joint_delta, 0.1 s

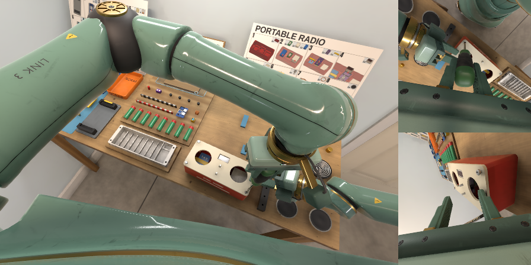R joints 51 60 -104 113 -146 -10 -76, 319 -109 104, 27 87 -42, -13 -40 -91, 49. L joints 90 -7 -96 103 118 -105 -26, 274 -102 239, 1 1 -100, -18 98 1, 29. Torso joints 416. Base. Camera 108 12 638, 52 9 -85, 17 -99 0

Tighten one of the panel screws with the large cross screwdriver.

R501498497495501500502501 L449504531498484444255491 B500500500
